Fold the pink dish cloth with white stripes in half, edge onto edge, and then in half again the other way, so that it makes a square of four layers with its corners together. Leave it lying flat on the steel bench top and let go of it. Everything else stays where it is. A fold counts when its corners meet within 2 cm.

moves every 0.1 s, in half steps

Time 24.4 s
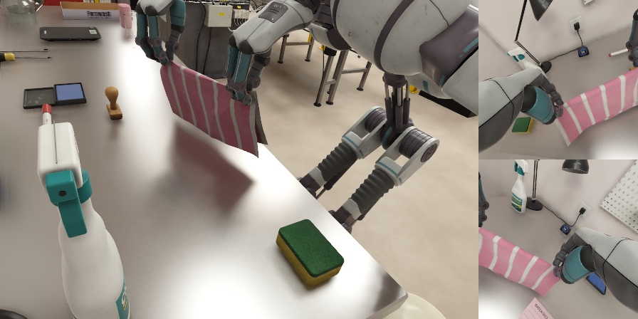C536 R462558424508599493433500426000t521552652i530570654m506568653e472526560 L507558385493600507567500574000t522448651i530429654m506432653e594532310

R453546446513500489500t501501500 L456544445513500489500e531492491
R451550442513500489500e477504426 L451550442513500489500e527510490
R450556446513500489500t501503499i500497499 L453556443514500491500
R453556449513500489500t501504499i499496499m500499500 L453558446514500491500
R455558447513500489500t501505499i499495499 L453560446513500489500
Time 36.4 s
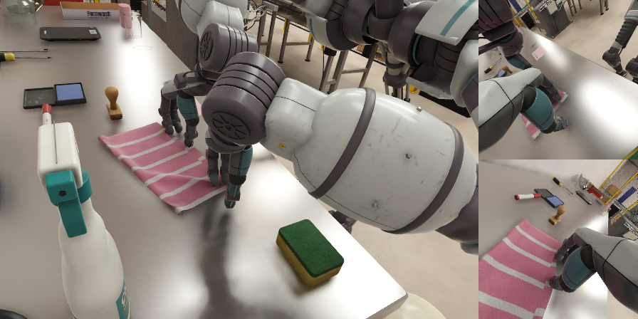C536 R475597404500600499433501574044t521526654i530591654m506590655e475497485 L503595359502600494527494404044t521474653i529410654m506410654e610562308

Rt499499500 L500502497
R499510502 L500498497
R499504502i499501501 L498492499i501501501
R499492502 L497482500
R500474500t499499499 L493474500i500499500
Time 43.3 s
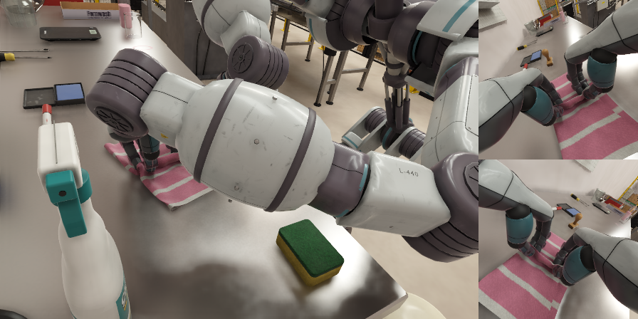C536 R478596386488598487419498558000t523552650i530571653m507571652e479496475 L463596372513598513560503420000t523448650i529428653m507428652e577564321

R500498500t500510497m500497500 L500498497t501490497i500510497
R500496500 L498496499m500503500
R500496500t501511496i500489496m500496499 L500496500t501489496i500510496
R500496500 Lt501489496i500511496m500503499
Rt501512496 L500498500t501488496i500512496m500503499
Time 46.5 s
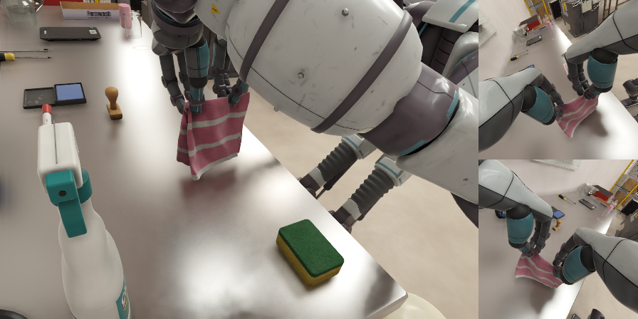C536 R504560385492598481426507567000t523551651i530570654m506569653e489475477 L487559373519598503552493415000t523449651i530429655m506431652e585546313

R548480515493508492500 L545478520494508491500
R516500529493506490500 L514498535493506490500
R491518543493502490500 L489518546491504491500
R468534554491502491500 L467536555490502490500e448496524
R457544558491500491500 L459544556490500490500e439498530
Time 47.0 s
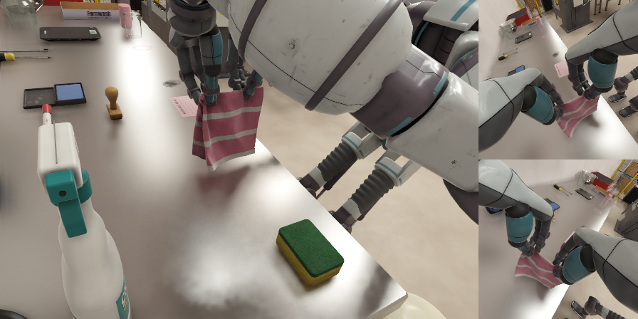C536 R508561392497597474429516569000t523551651i530570654m506569653e485476485 L490560381525597496547484413000t523449651i530429654m506431652e580544315

R455552559490500490500 L455550559490500490500e435506534
R459556556489500492500 L457556555490500493500e441510533
R460556555489500492500 L457558555490500493500
R460556555490500493500e469540584 L460556555489500495500
R457556555491500491500 L460556555489500495500
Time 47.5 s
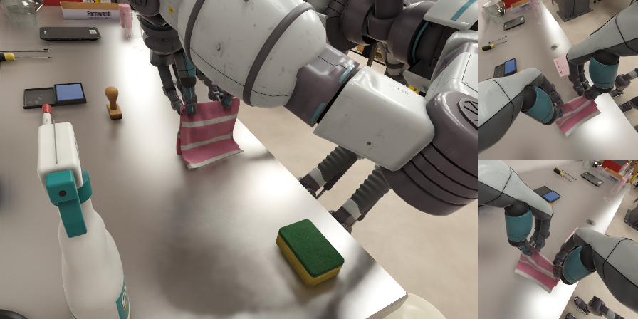C536 R497574406504594465431527567000t523551651i530570654m506569653e475487506 L480573395533594487546472415000t523449651i530429654m506431652e565546325

R459556556491500491500 L460556555489502495500
R460558555489500492500 L458558554490500493500
R458556554489500492500 L458558554490500493500
R462552549490502493500e491542580 L462552549490500493500e451506546
R469544542492502494500 L469544542491502496500
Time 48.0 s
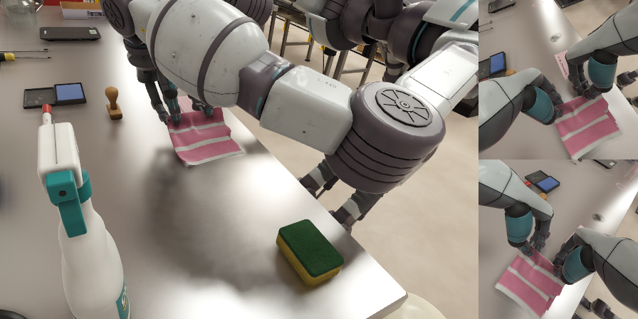C536 R487588419510590457433538564000t523551651i530570654m506569653e470500528 L470588408539589479543462418000t523449651i530430654m506431652e550550337

R480530530 L479528529494500498500
R487520521497500498500 L487518518
L492510507499500502500
hold
hold
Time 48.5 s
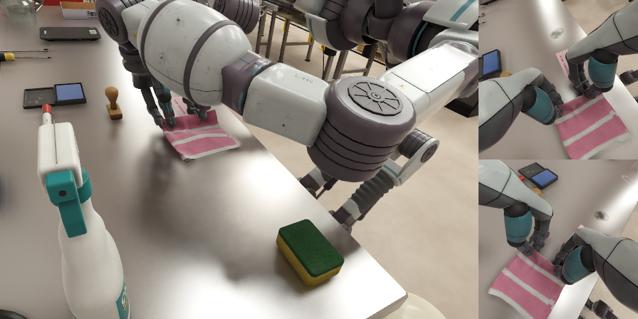C536 R484593424512588455434541563000t523551651i530570654m506569653e470504536 L466592412540588476542459419000t523449651i530430654m506431652e545550342

R500500500
R500500500
L500500500
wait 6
Rt500509497 Lt500490497
Rt499504499i499495498m500499500 Lt500496499i500506498m500500501
Rt499495501i500501500m500504501 Lt499505501i500499500m499496502
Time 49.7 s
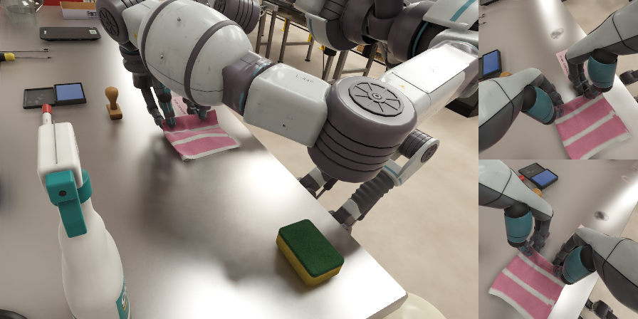C536 R484593424512588455434541563000t523550651i530570654m506569653e470504536 L467592412540589476542459419000t523449652i530430654m506431653e546550341

Rt499490502i500505501m500506502 Lt499510502i500496500m499494502
Rt499490502i500505501m500507501 Lt498511501i500495500m500494501
Rm500504500 Lt499507501
Rm500501500 Lm500499500
Rt500499500
Rt500499500i500502500m500501500 L500498500t500502500i500497500m500497500
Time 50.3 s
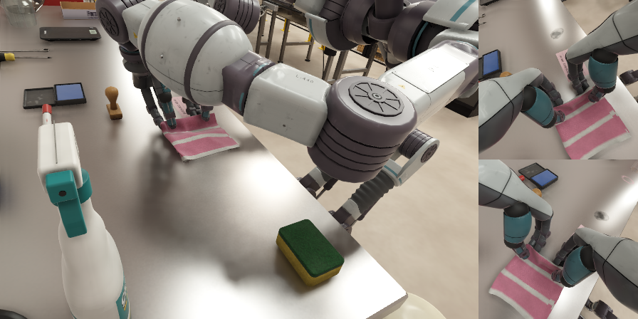C536 R484593424512588455434541563015t522540653i530575655m506575655e470504536 L467592412540588476542459419015t521460653i530425654m506425655e546550341

R499496502t500497500i500503500m500503500 L499494502t500503500
R496488505t500498500i500502500m500502500 L496488505t500502500
R493476510502500501500t500496500i500504500m500504500 L493476510502500501500t500504500i500496500m500496500
R491466513503498502500t500499500i500501500m500501500 L489464512t500502500i500498500m500498500
R491458513504496505500t500496500i500504500m500504500 L485454511503500502500t500505500i500495500m500495500
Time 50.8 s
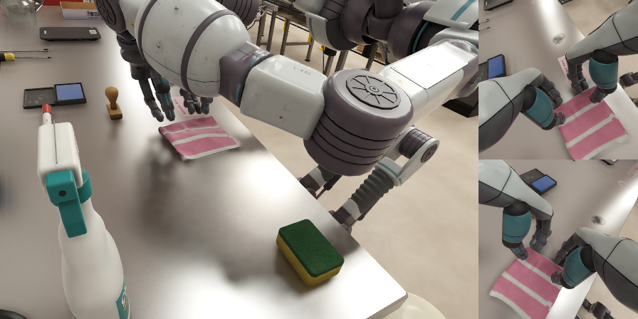C536 R483588426511589456433539563022t521537653i530579655m506579655e471502538 L465586414539589477543460419024t521464653i530420654m506420655e544548343

R493456510507492508500t500499500i500501500m500501500e512468507 L481450506505500504500t500502500i500498500m500498500e491476509
R500464503509486511500t500496500i500504500m500504500e511464491 L479454495506500505500t500504500i500495500m500496500e495476504
R509476494511480515500t500496500i500504500m500504500 L477458483506500505500t500501500i500499500m500499500
R518488489513476517500 L476462472506500505500t500504500i500496500m500496500
R521492485513472519500 L475464469506500505500t501502500i500499500m500498500
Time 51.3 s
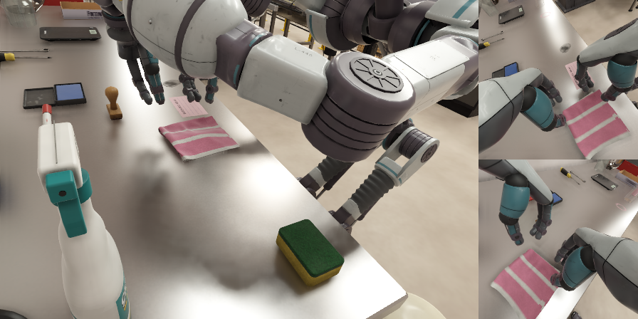C536 R484581426507594465420526555032t521532653i530584655m506584655e473494535 L459575411536592482544466417033t521469653i530415654m506415655e543543344

R520494483515470521500 L476468465508500506500t501504500i500497500m500497500
R523494482515470521500 L476468465508500506500t500502500
R524494481515472521500 L474466464508500506500t500503500i500497500m500497500
R525494483513472519500e511468451 L475466467505500506500m500498500
R523494485513470519500 L475466467505500506500t500503500i500498500m500498500
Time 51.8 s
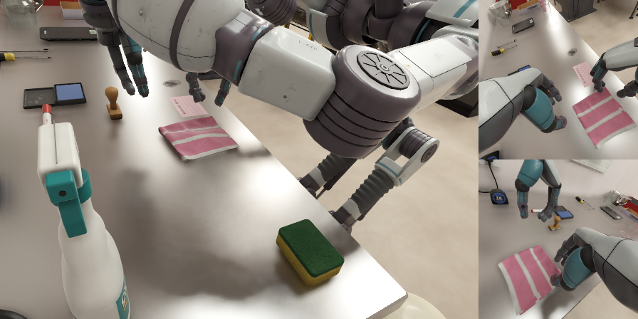C536 R489579422497598478406505534033t521531653i530585655m506585655e474488523 L453567403531594488545474415040t521472653i530412654m506411655e543541343

R523494485513472519500 L476466468505500506500m500498500
R521496485513474517500 L480472470506500505500t500502500i500498500
R517498487509480514500 L483476475505500504500e500484500
R510498493507486510500 L489486482503500502500
R508498496504492505500 L493490490
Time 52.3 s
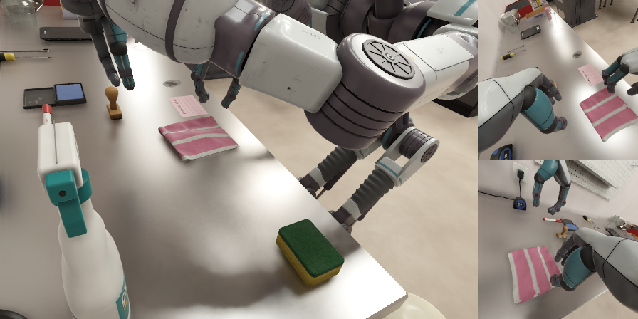C536 R493579419488598486402490516033t521531653i530585655m506585655e477482514 L448561397528596493546480414044t521474653i530409654m506410655e543538343

R504500498502496501500
hold
hold
R499500502500500500500 L498500499
hold
hold
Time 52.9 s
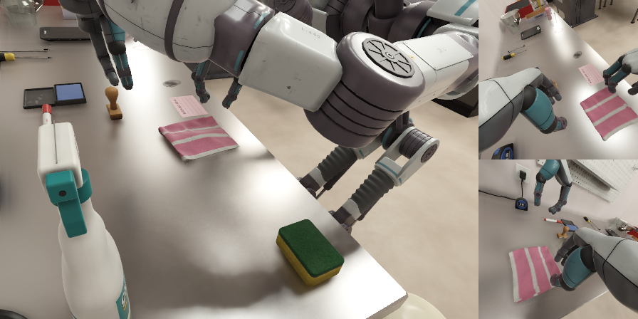C536 R493579419488598486402490515033t521531653i530585655m506585655e477482513 L448561397528596493546480414044t521474653i530409654m506410655e543537344

R500510500500502500500t500499500m500501500
R500524497500506500500
R498544496500510500500t500498500i500502500m500502500e494518464
R496556495500514500500t500499500i500501500m500501500
R497558498502514501500t500498500i500503500m500502500
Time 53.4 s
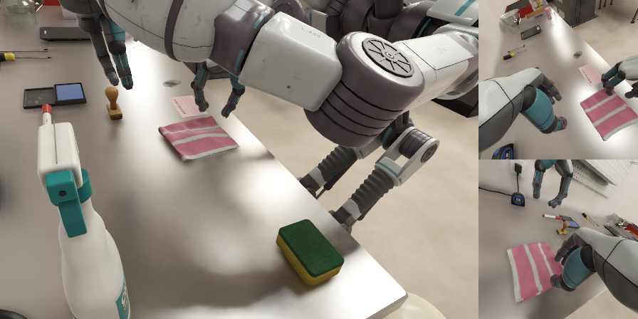C536 R493586419487598487403490521036t521530653i530586655m506586655e475486507 L448561397528596492546480414044t521474653i530409654m506410655e543537344

R498552499502510501500
R500540500
R502532501
R500522500
R500514500
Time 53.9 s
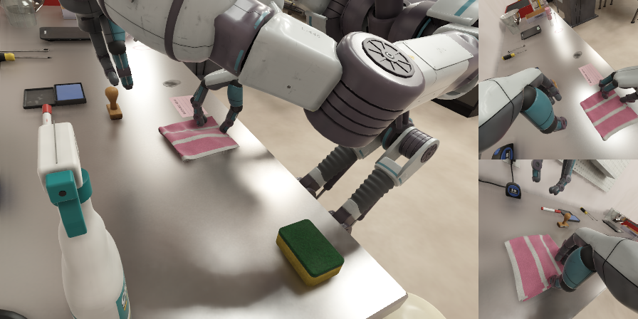C536 R493596419486598488404489525038t521530653i530588655m506588655e473492502 L448561397528596492546480414044t521474653i530409654m506410655e543537344

hold
R499510502500502500500t501497500m500501500
R497510500500504500500t501495501i500501500m500502500
R496510502500508500500t501496501m500501500
R495510504500510500500t501493501i500503500m500503500
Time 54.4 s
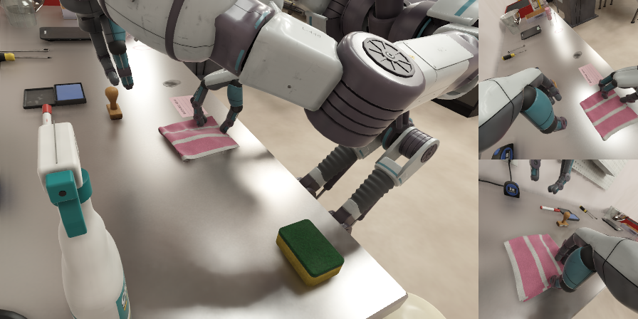C536 R493596419487598487404491528039t521529653i530589655m506589655e473493502 L448561397528596492546480414044t521474653i530409654m506410655e543537344

R495510504500510500500i500501500m500501500
R493510502502510501500t500490500i500504500m500504500
R495510504502508501500t500490500
R497510500
Rt501492501
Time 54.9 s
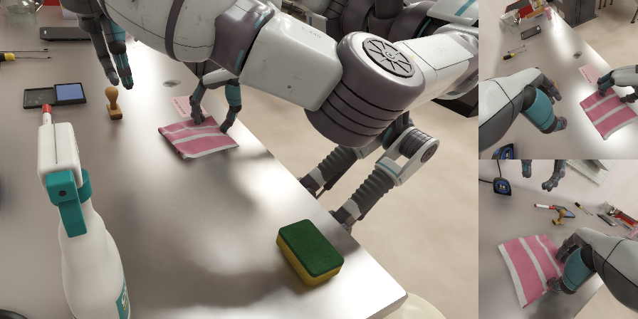C536 R492596420487598488406492534048t521524652i530593655m506593655e473493502 L448561397528596492546480414044t521474653i530409654m506410655e543537344

Rt501492501
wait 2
R499508502502504501500t500490501i500502500m500502500
R498508503500508500500
hold
Rt500492501
